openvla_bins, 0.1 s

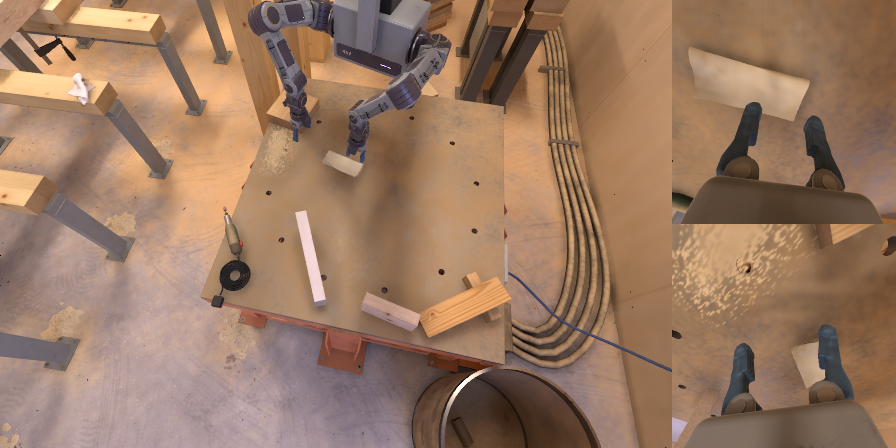R -142 -382 1407, 2 45 89, 55 -75 37, 72. L 80 -282 1398, -2 42 91, 87 45 -19, 48. Base. Camera 1766, -1 -45 -89

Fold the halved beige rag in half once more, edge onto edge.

128 128 128 128 128 128 255 129 134 138 128 128 128 171 128 128 128
